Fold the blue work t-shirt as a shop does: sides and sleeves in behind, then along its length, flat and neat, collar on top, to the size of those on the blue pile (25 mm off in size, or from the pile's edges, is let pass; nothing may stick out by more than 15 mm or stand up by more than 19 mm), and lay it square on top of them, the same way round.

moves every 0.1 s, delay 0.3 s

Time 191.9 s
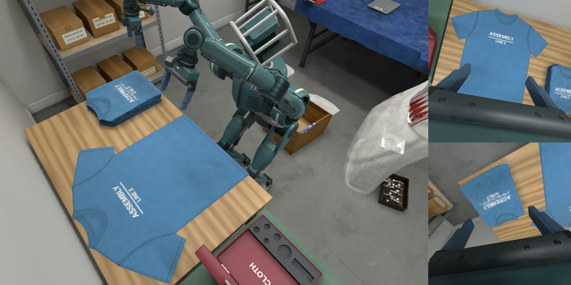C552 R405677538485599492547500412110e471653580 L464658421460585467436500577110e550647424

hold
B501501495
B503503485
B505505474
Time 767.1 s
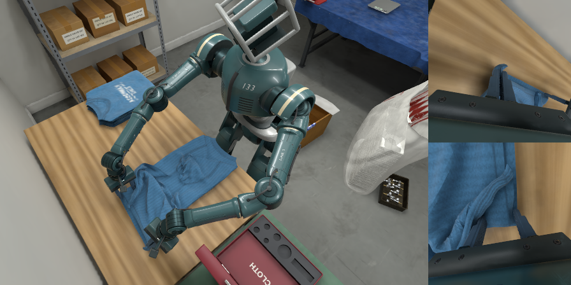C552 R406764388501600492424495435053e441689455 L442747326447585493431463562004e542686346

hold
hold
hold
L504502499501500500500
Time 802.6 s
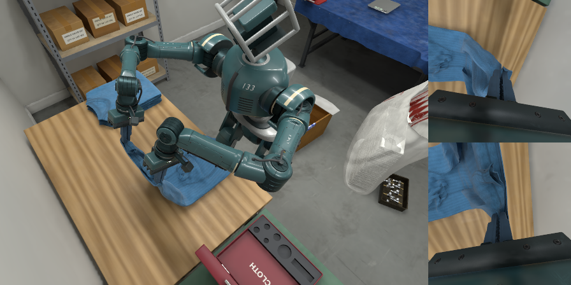C552 R420691401478594475428467439003e424653489 L455690360472594483428467439003e540655347

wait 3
R509504508499500501500e499497508 L510504508499500501500
R519507517498500502500 L519507516498500502500
R523508521498500502500 L523508519497500502500
R522509520498500502500 L522508519498500502500
R519513517498500502500 L519513516498500502500
R517517515498500502500 L517517514498500502500
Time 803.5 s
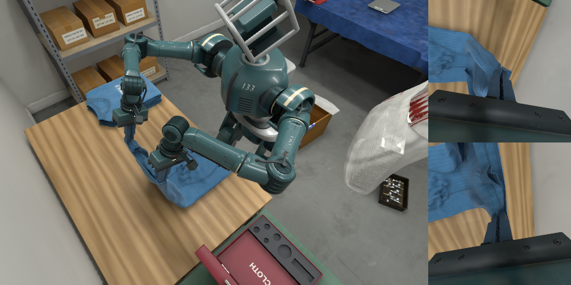C552 R424692404476593473429465440003e423652493 L459691363470594482429465439003e543656345

R515518514498500503500 L515518513498500502500
R515518513498500503500 L515518513497500502500
R515519513498500503500 L515518513497500503500
R514518513498500502500 L514517512498500503500
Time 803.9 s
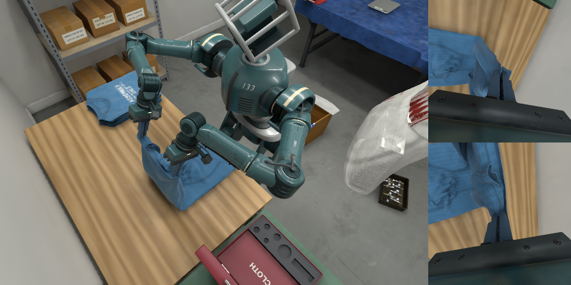C552 R433697412474592470430460441003e422654499 L468697371466592478430460441003e548658343

R508510508 L509511507
R502504503500500501500 L503504503
hold
R500500500
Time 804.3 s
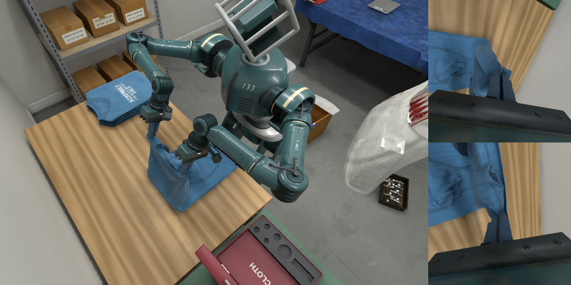C552 R439705417470589467432455442003e422658503 L474704376463589475431455442003e551662341

hold
hold
hold
R499500499 L499500499499500500500 B499500500
R498500498 L498500498 B497500500
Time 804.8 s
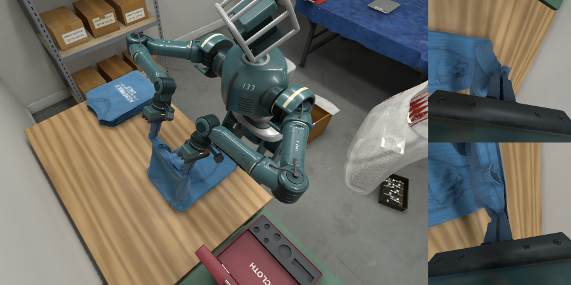C552 R440706418469589467432455442003e421658503 L475705377463589475431456442003e552662341

R497500497 L497500497 B496500500
R496500497 L496499496 B495500500
R494500496 L495500495 B494500500
R493500495 L494500495 B492500500
R493499494 L493500494 B491500500
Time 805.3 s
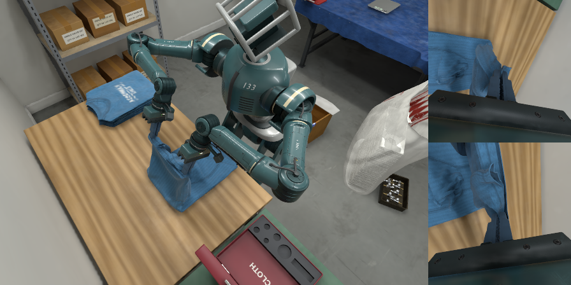C552 R440706418469589467432455442003e422658503 L475705377463589475431455443003e552662342

R493499493 L493499493e498498501 B490500500
R492500492 L492500492e498497501 B489500500
R491500492 L491500492 B487500500
R490499492 L490500491 B487500500
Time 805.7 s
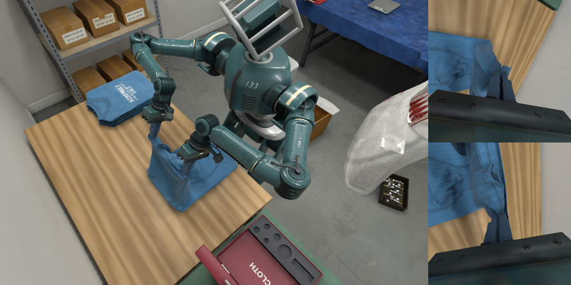C552 R439706418469589467432455442003e425659505 L475705377463589475431455443003e554662344

R489499491 L490500491 B486500500
R488500490 L488500490 B485500500
R488500490 L488500490 B485500500
R488499490 L488499490 B484500500
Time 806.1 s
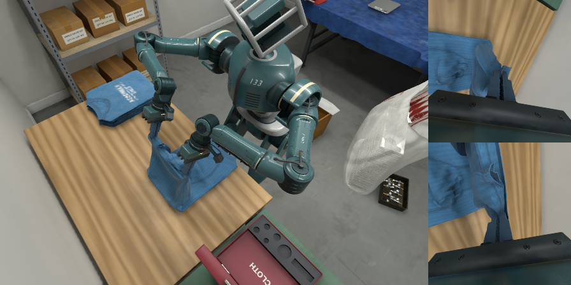C552 R440706418469589467432455442003e429659506 L475705376463589475431455443003e557662348

R488500489 L488500488 B484500500
R487500489 L488500488 B483500500
R487499489 L488500489 B483500500
R487499489e501498494 L487500489 B483500500
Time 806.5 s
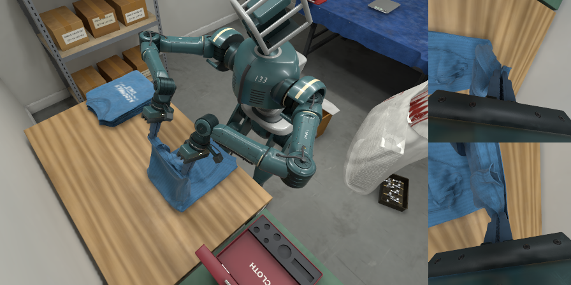C552 R439706418469589467432455442003e434659508 L475705376463589475431455443003e559662353

R487499489e501498494 L487499489 B483500500
R487500488e501499493 L487499489 B483500500
R488500489 L488500489 B484500500
R488500489 L488500489 B484500500
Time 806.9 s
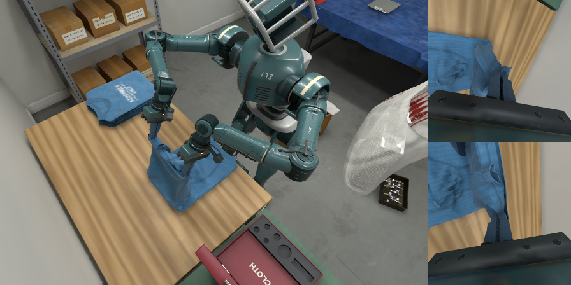C552 R439706418469589467432455442003e440659510 L475706376463589475431455443003e562663359

R487500489 L488500490 B485500500
R488499490 L489500490 B485500500
R489499491 L489500490 B486500500
R490500491 L490500491 B486500500
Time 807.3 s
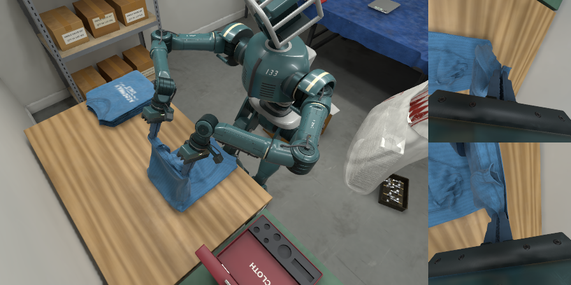C552 R439706417469589467432455442003e446659510 L474705376463589475431455443003e565663364

R490500492 L491500492 B487500500
R491500493 L491500492 B488500500
R492500493 L492500493 B490500500
R493500493500500500500 L493500494 B491500500
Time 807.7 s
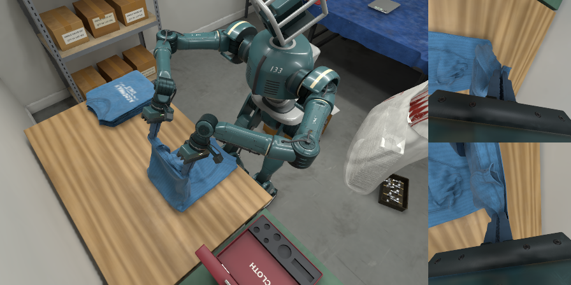C552 R439706417469589467432455442003e451660511 L475705376463589475432455443003e567663370

R493500494 L494500494 B492500500
R494500495 L495500495 B492500500
R496499496 L495500497 B494500500
R497499497 L496500497 B495500500
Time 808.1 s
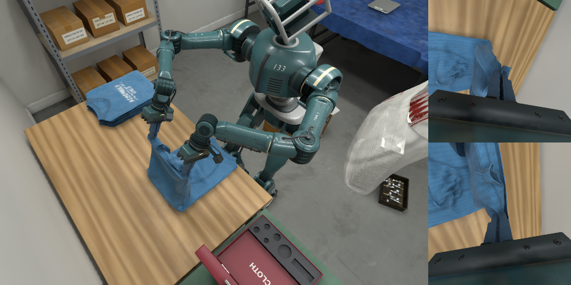C552 R439706417469589467432455442003e455660511 L474705376463589475432455443003e568663374

R497500498
B498500500
L500500499
hold
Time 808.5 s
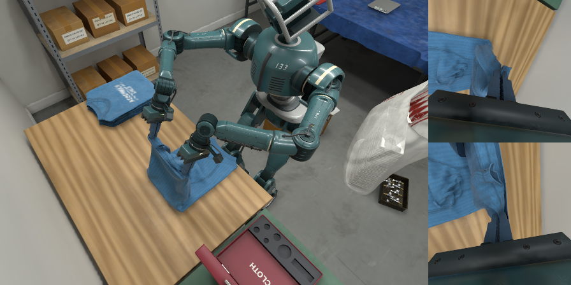C552 R439706417469589467432455442003e458660511 L474705376462589474432455443003e568664377

hold
hold
R500500500
hold
hold
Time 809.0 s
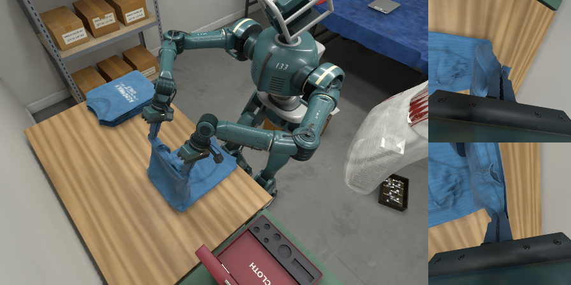C552 R439706418469589467432455442003e458660511 L475705376462589474432455443003e568664377

hold
R502493502 L502492502
R505485505 L505485505
R506481506 L506481506
R507485506 L507484506
R508497507 L509497507
R511510510 L511509509
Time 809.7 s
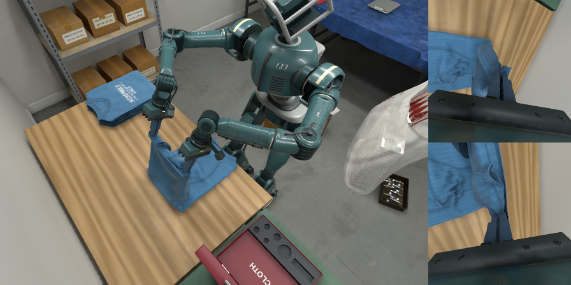C552 R441702419469589467432455442003e458659512 L476701378462589474432455443003e569662377

R512516511 L512515510
R512516511 L512516511
R512516511 L512516511
R512516511 L512516510
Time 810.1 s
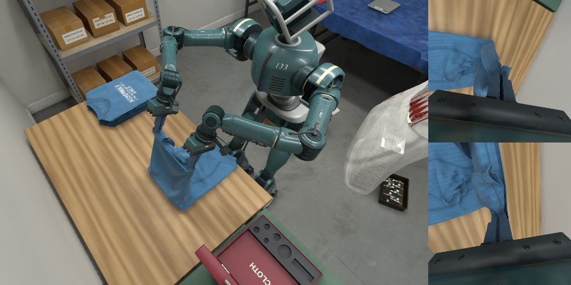C552 R445702422469589467432455442003e458658515 L480701381462589474432455443003e572661376

R512517511 L512517510
R512519511 L512519510500499501500
R511519510 L511519510
R511519510 L511519510500500500500
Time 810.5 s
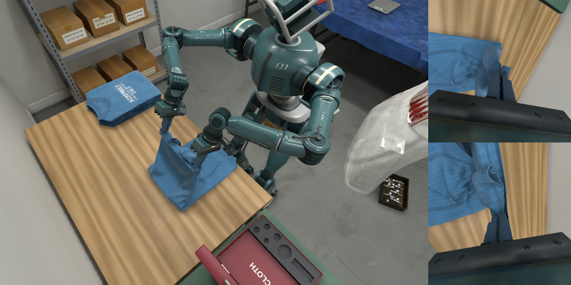C552 R450709427469589467432455442003e457661519 L486708386462589474432455443003e575664374

R511519510 L512519510
R511519510 L512519510
R512521511 L512520510
R512521511 L512521510
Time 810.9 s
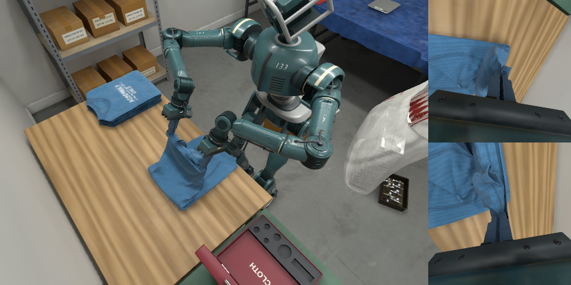C552 R455718431469589467432455442003e456664523 L491717390462589474432454442003e579668372

R513521511499500501500 L513522511
R513521511 L513521511499500501500
R512522512 L513522511
R512521511 L513521511
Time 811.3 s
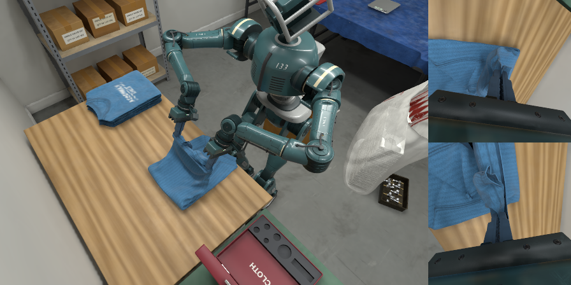C552 R461726436469589467432455442003e455669525 L496726395462589475432454443003e581672371

R513522511 L513521511
R513521511500500501500 L513522511
R512521511 L512521510
R511520511 L512520510
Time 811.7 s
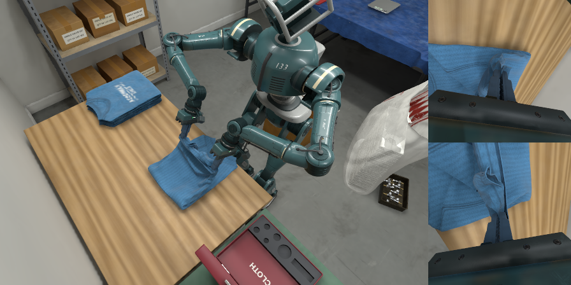C552 R467736441468589466433454442003e455673528 L502735399461588474432453443003e583677371

R511519510 L511519510
R511519510 L511519510
R511519510e500508501 L512519510
R511518510499501500500 L511519510e500510501
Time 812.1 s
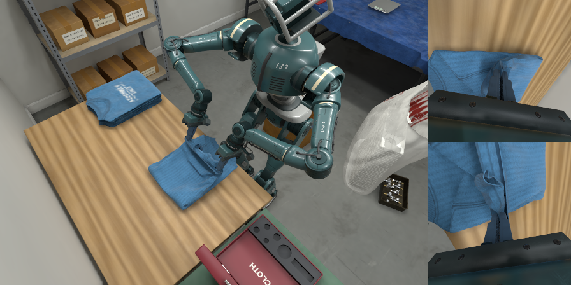C552 R472745445468588466433453442003e456678529 L507744404461588474432454443003e585682371

R509516508 L509517508
R507514506500500500500 L507513506499500501500
R506514505 L507514505
R505512504 L506512504500500500500
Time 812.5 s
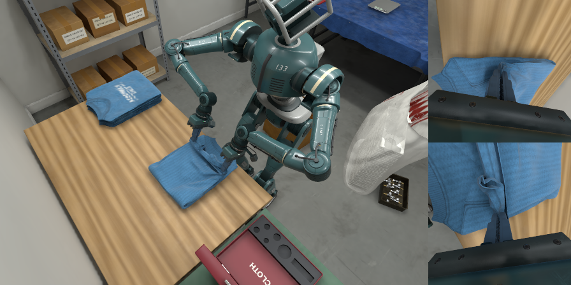C552 R477753449468588465433453443003e456683530 L512752408461588474432454443003e586688372

R503508503 L503508503
hold
hold
hold
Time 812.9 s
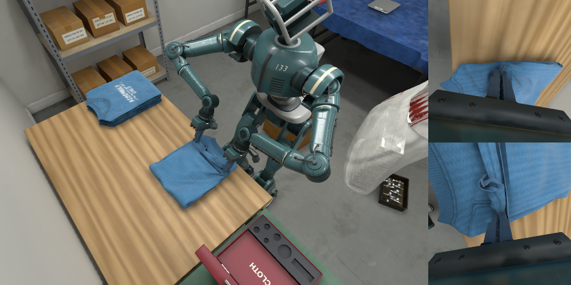C552 R479758451468588466433453443003e457686530 L515757410461588474433453443003e586691372

hold
R500501500 L500501500
R500502501500501500511 L501502500500500500512
R501502501 L502502501
R502501502 L502500501
R503499502 L502499502
R502499502 L502499502
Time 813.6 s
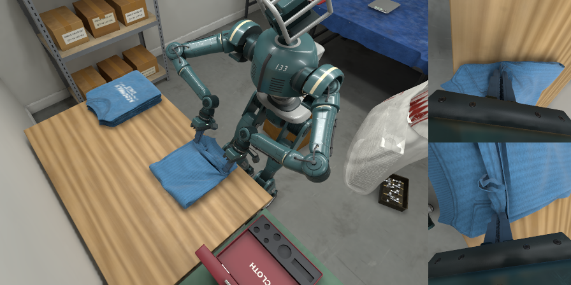C552 R479759452468588466432453443006e457687530 L515758410461588474432453443007e586691373

R501498501 L501498502
R502496501 L501496501
R504491503 L503491503
R505487505 L505487504
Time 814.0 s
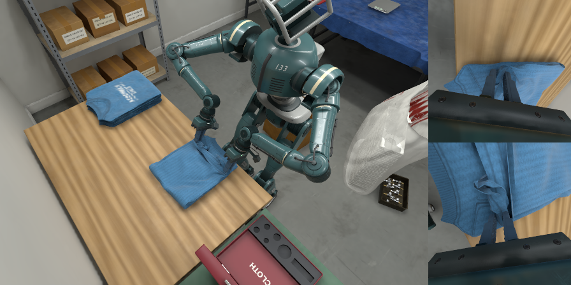C552 R480759452468588466432453443014e457687530 L516758411461588474433453443015e587692373

R505486505501500499500 L506485504
R505487504502499499500 L505486504501500499500
R505487504502499499500 L504487504502500498500
R504487503502500498521 L504488504502500497521
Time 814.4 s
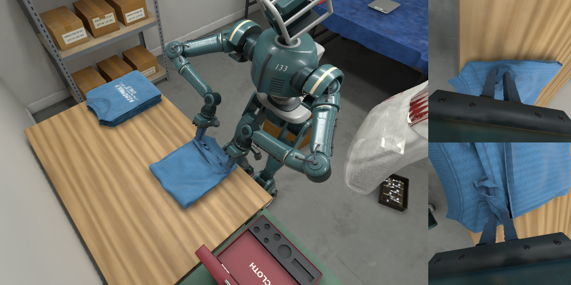C552 R482755454468588466432453443014e457686531 L517754412461588474433453443015e587690372

R502486502503500497500 L503487502503500496500
R500486501504500495500 L500485501504500496500
R500486500504500495500 L499485500504500495500
R500487500504500495500 L500486500504500495500
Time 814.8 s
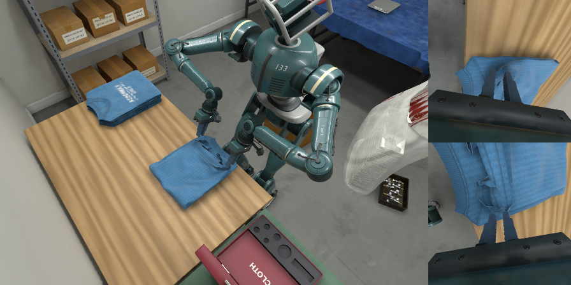C552 R484749455470590468432456442019e456683531 L519749414463590476431456442021e587687371

R500491499503500497500 L500492500503500497500
R500497500
hold
hold
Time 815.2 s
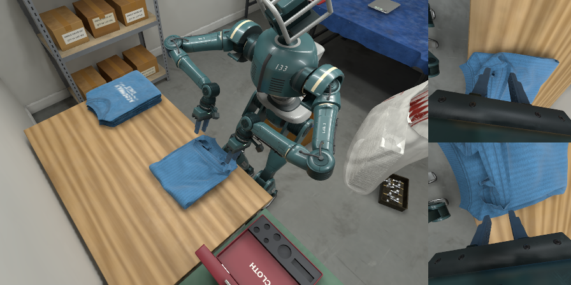C552 R484743455476593473429465440035e455679532 L519742414469593481429464440036e587683371

R497503494502500494500 L493503499506500497500
R494505487503499487500e500497499 L486505497512501494500
R492506483504499485500 L482506497514501494500
R492505484504499485500 L483505497514501494500
